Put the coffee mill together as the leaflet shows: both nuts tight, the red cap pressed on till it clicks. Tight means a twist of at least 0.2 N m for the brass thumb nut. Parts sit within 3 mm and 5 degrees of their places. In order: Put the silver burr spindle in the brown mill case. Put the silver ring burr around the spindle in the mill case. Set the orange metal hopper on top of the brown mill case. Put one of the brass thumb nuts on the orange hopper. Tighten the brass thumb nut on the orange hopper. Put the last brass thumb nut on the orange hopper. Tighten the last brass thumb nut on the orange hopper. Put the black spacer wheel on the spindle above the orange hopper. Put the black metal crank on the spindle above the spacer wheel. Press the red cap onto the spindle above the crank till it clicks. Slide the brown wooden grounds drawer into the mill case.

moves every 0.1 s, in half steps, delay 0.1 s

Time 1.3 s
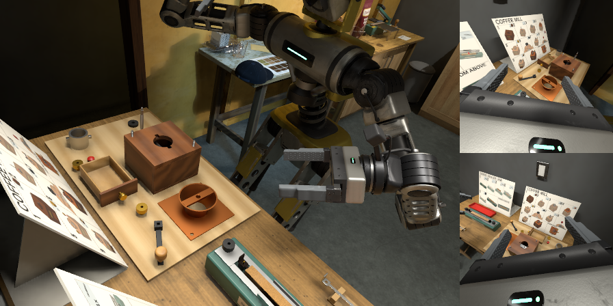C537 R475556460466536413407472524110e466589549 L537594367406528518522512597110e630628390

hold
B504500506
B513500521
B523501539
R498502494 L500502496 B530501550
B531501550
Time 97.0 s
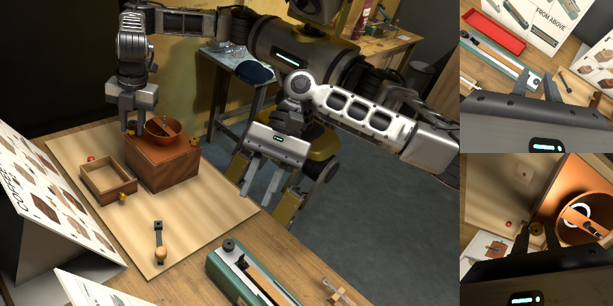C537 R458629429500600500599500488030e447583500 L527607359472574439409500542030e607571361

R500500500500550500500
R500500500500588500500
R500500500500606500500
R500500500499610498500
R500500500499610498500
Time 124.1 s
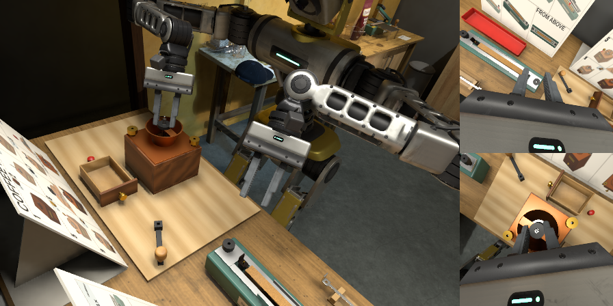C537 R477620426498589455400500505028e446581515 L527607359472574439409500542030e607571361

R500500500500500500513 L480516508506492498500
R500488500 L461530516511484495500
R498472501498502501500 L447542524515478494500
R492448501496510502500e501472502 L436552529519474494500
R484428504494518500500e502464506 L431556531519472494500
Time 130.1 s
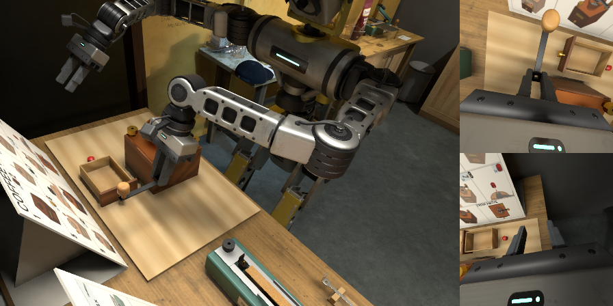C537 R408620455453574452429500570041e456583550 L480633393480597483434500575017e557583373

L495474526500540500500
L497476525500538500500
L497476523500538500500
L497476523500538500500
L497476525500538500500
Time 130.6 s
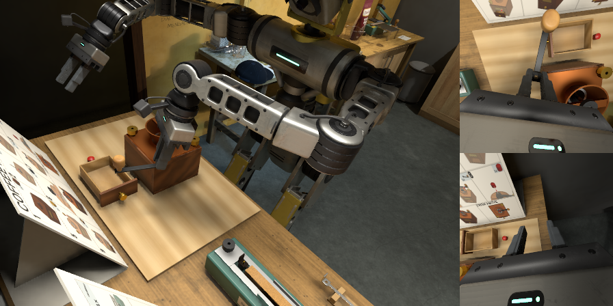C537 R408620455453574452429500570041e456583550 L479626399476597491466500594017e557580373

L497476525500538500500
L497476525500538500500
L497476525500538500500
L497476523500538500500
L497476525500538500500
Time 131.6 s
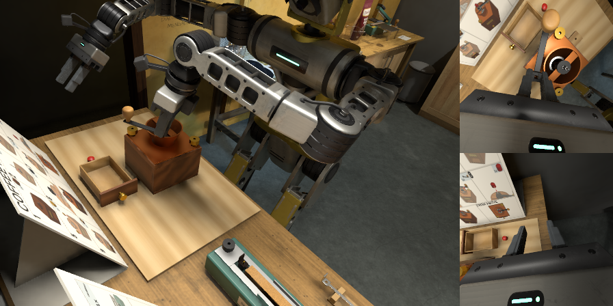C537 R408620455453574452429500570041e456583550 L478613412476596510537500593017e554576375

L498478527500538500500
L500480526500538500500
L498486527500536500500
L498494522500530500500
L500502515500520500500
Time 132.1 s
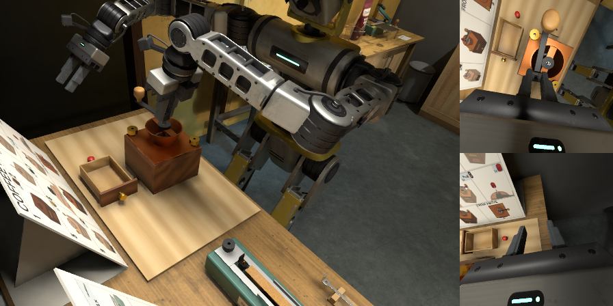C537 R408620455453574452429500570041e456583550 L478608420481597517567500575017e550574379

L500508506500512500500
hold
L500504500
hold
hold
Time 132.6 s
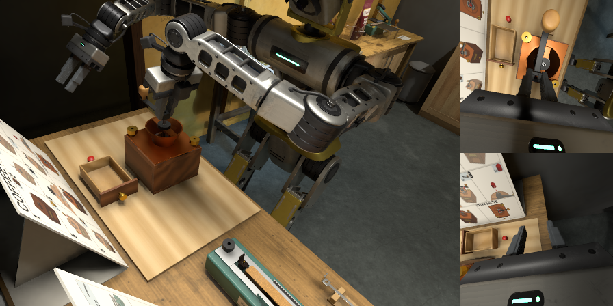C537 R408620455453574452429500570041e456583550 L478609422483597519574500567017e549575380

hold
L499500509
L497500519
L496502528
L497504529
L498510522
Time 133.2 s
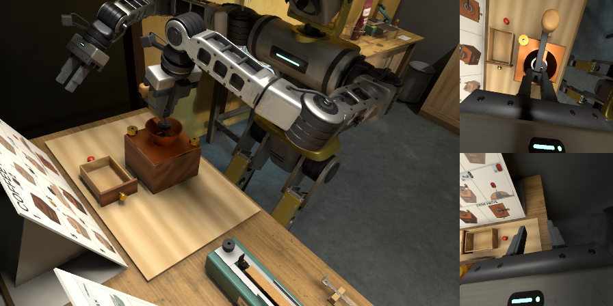C537 R408620455453574452429500570041e456583550 L477610425483597519574500567017e548575381

L499516513503500501500
L500518506
L501516502
L500520500
L500526500
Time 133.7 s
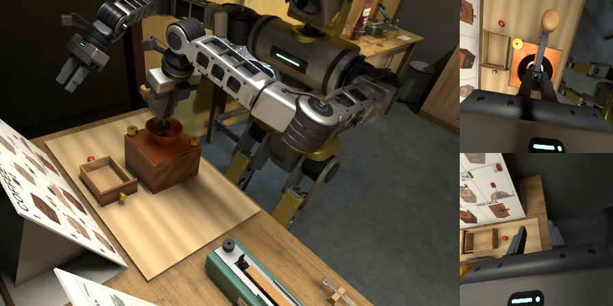C537 R408620455453574452429500570041e456583550 L477613429482596520574500567017e547577382

L500522500
L500516500
hold
hold
hold
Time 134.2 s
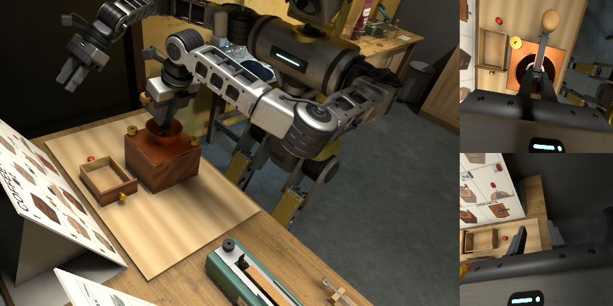C537 R408620455453574452429500570041e456583550 L477618429482596520574500567017e547580381

R504504494500496500503 L500500500500500500515
R510508487500490500500 L500498500500500500511
R518516475501478497495 L500486500
R527522465501470497500e492496490 L501472497500498500500
R533526458502466499500e491498484 L506468489501486502500
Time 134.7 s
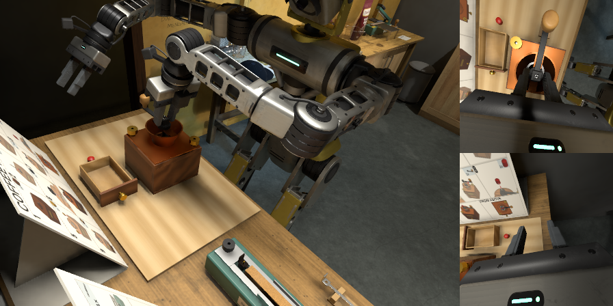C537 R410622453457575449423500564039e456583549 L477617429482596520574500567028e547579381

R534524456500464500500 L514472477504474505500
R535528455500462500500 L523478467505468507500
R534528458500462500500 L529484460505464507500
R534530458502460499500 L530490457505462507500
R534530458502460499500 L531494455505462507500
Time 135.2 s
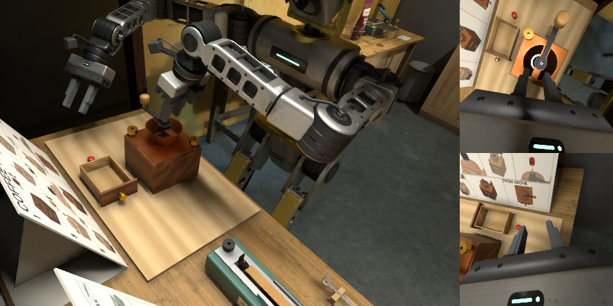C537 R419629441477575438406500535039e453584544 L481610422474595518557501582028e555576375

R535530459502462499500 L531496455505462507500
R533530460500462500500 L531496455503462507500
R534532462501462502500 L531498455503464507500
R531536465503462501500 L531498455504464509500
R525534472502468499500 L531498455502462510500
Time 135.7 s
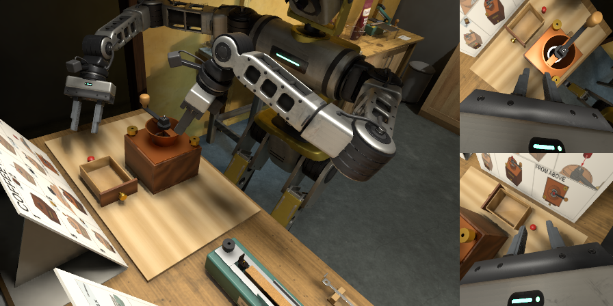C537 R428637430500576435400500499039e449588534 L490609410462592510525500597028e569577367

R518532482500474500500 L530498453499462509500
R510524492500484500500 L530498453499464507500
R503518497500492500500 L532500452499464507500
L535500453499462509500
R500504500 L535500453499462509500
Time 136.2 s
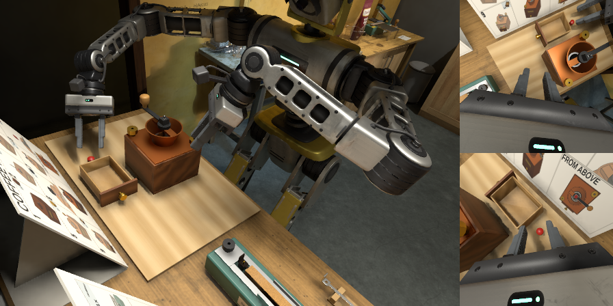C537 R432645426514576437402500479039e448593528 L498608397453588495490500599028e583578362

L532498452499462507500e541492494
L532498452497462508500
L534498451497464508500
L537500452496464506500
L534498451494462507500
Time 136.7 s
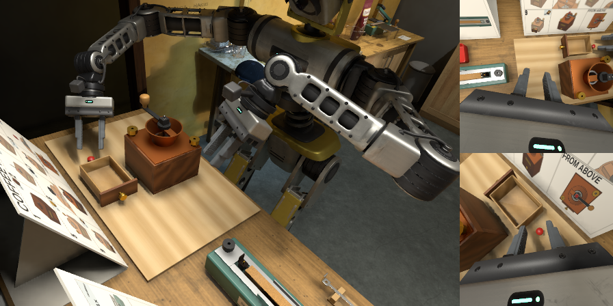C537 R432645426514576437402500479039e448593527 L507608384451584477456500590028e594578360

L535498453494462507500
L537498452494462507500
L538498452494462507500
L537498452493462505500
L537500452493462505500
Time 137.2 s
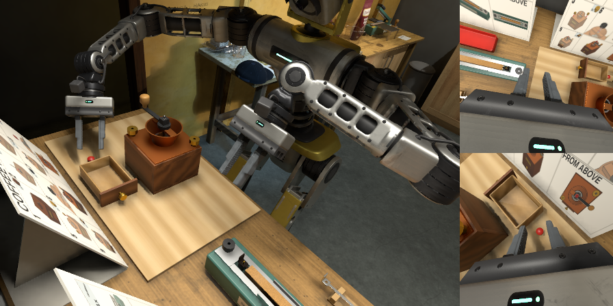C537 R432645426514576437402500479039e448593527 L517608371458579456428500569028e602578360

L535500455493464505500
L534498458493468503500
L525498470494476502500
L514500481496486502500
L507500491498494501500
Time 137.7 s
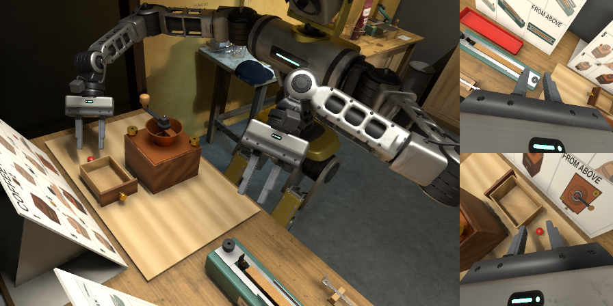C537 R432645426514576437402500479039e448593528 L526607360470575441410499544028e605579360

L503500497
hold
hold
R499508498
R499518498
R499530498
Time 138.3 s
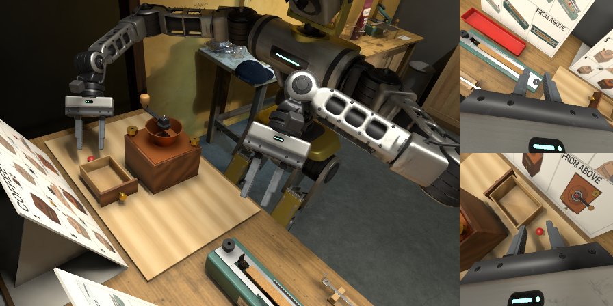C537 R432646425514576437402500479039e448593527 L527607359472574439409500542028e606579360

R498536496
R499532498501502502500
R500522500
R500510500500500500500
hold
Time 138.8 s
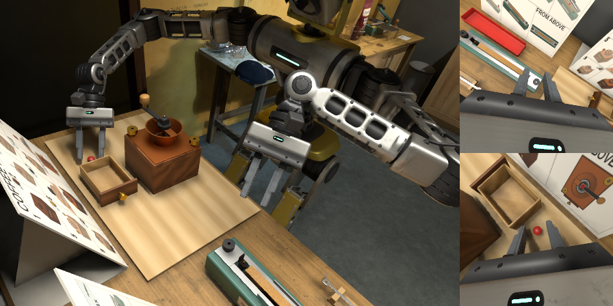C537 R432653425513577437402500480039e449596526 L527607359472574439409500542028e606579360

hold
hold
R500500500500500500460
hold
hold
hold
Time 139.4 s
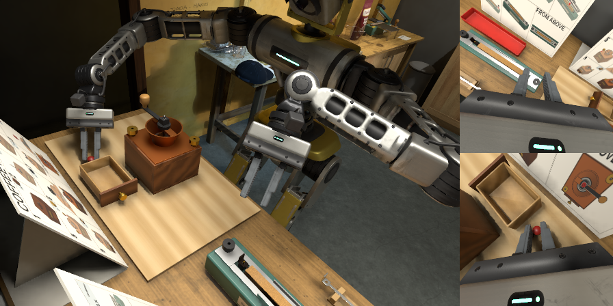C537 R432654425513577437402500479017e449596526 L527607359472574439409500542028e606579360

R500492500
R500478500
R503454501
R509428501
R519408503
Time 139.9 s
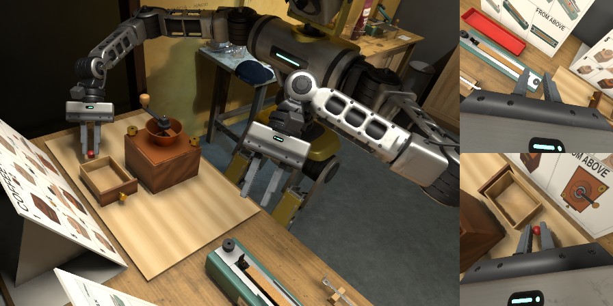C537 R432647425513577437402500479017e448594527 L527607359472574439409500542028e606579360

R532400509e499456524
R546402511 Le498492501
R560410514
R573420515
R583430518
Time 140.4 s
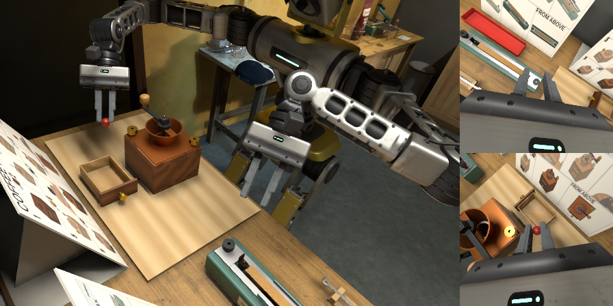C537 R444622428513577437402500480017e449584533 L527607359472574439409500542028e606579360

R590440519
R593446520
R587456518
R576470516
R555488512
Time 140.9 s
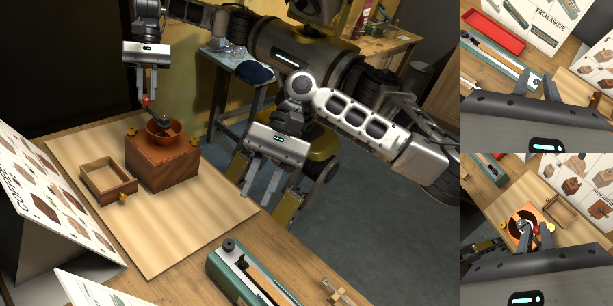C537 R467607433513577437402500480017e450579537 L527607359472574439409500542028e606579360

R530506505
R511512500
hold
hold
hold
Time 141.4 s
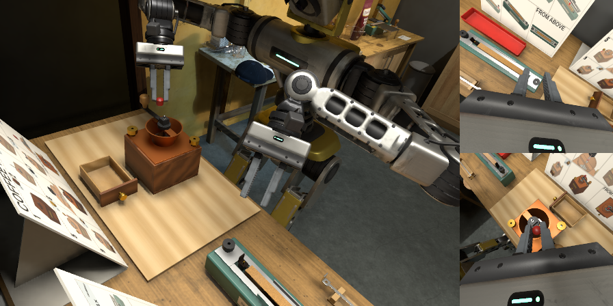C537 R473608434513577437402500479017e450579537 L527607359472574439409500542028e606579360

hold
R500500500
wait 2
R505500491
R510502483
R515504474
R516504472
R514510477
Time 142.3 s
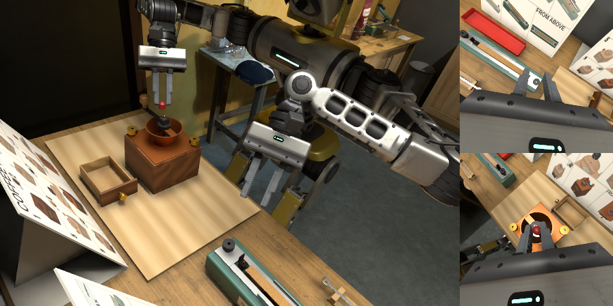C537 R476608430513577437402500479017e449579533 L527607359472574439409500542028e606579360

R509514485
R505516491
R503516497
R502518499
R502518499e500500504
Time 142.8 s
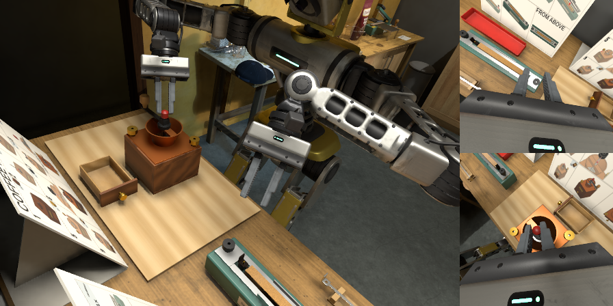C537 R478612427513577437402500479017e448580529 L527607359472574439409500542028e606579360

R502518499
R502522499
R502522499
hold
hold
hold
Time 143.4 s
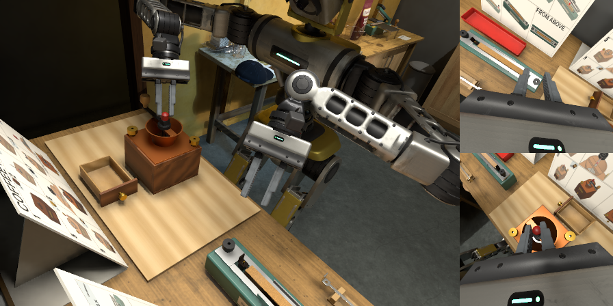C537 R478613426513575435402499479017e448580530 L527607359472574439409500542028e606578360

hold
R502514499
R502506499
R502500499
R502492499
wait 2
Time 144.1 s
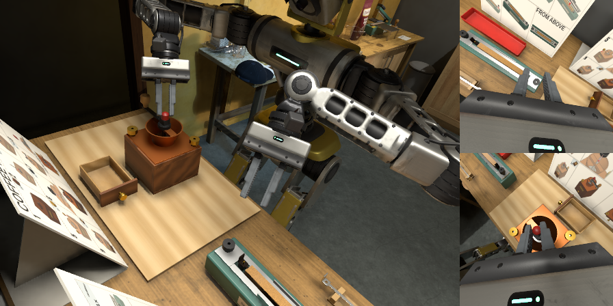C537 R478612426513577437402500479017e448580528 L527607359472574439409500542028e606578360

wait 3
R500500500
R502504499
R502508499
R502510499
hold
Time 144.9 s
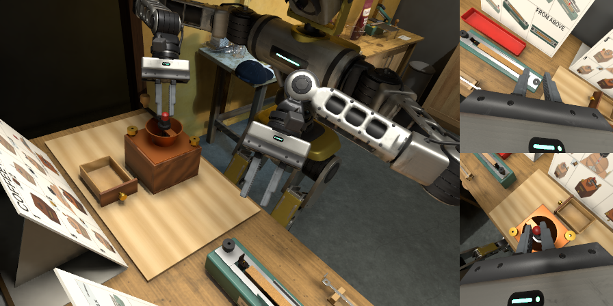C537 R478613426513577437402500479017e448580528 L527607359472574439409500542028e606578360

R502506499499500498515
R502506499499500498511
hold
hold
R498498501
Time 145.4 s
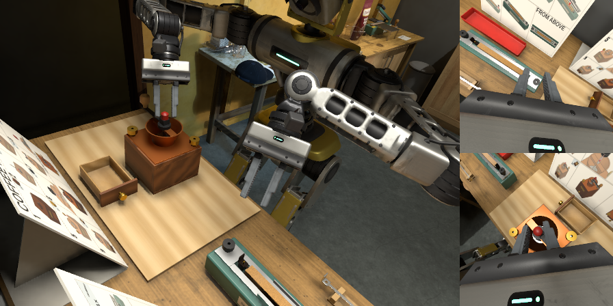C537 R478613426513576437402500479028e448580529 L527607359472574439409500542028e606578360

R498488501
R498474501502502499500
R491474495503512501500
R485480489505526502500
R477490486507534501500
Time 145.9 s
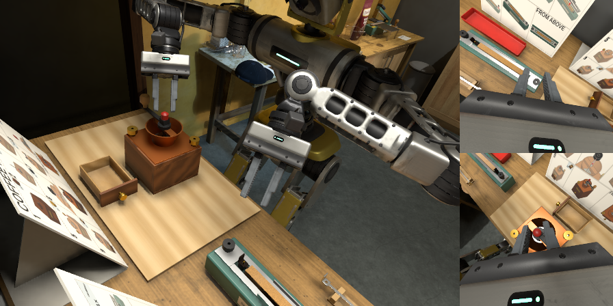C537 R477609426509577437401500485028e447579528 L527607359472574439409500542028e606578360

R472498484506536500500
R469504483506538500500
R471506482506538500500e497484462
R472508484506538500500
R472508484506538500516
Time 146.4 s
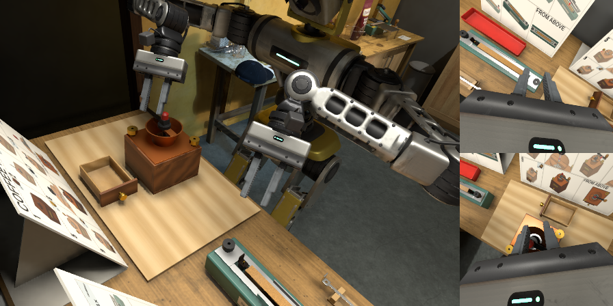C537 R469609421489581443402500520028e446575519 L527607359472574439409500542028e606578360

R472510485507536497500
R472510485507536497500
R472508485506538498500
R472508485506538498500
R472510485506538498500
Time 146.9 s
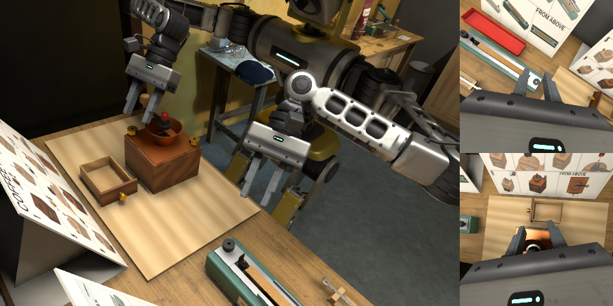C537 R462612417473585455415500552044e446573508 L527607359472574439409500542028e606578360

R472512485507538495500
R475512487505536496500
R475512487505536496500
R475512487504538494500e509492464
R477512486504538494500
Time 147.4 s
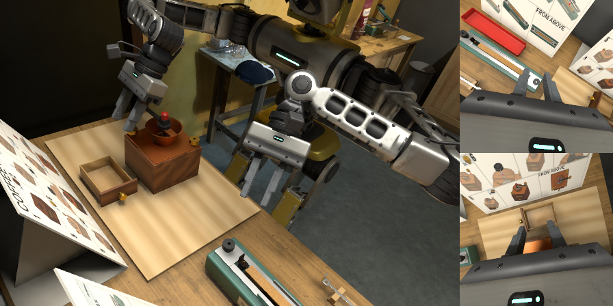C537 R455615413463588471438500578044e448573497 L527607359472574439409500542028e606578360

R478512488504536494500
R478514488504536494500
R478516488502538495500
R479516487502538495500
R480516489501536493500
